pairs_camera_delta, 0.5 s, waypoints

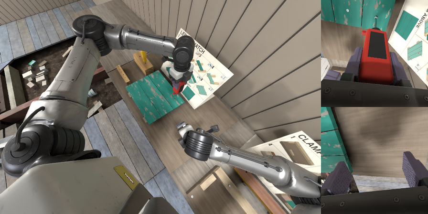R 121 128 505, 2 7 100, 55 83 -7, 94. L 97 -119 537, 7 49 87, 83 -51 22, 42. Base. Head 41 68. Camera 708, 0 -38 -93

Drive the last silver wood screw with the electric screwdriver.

R: position x=+0 y=+1 z=+0 rotation rx=-0.1 ry=+0.0 rz=+0.0 | L: position x=-1 y=+7 z=+12 rotation rx=+0.4 ry=+0.5 rz=+0.7 grip=-11 | base forward=+0 left=+0 turn_left=+0.0
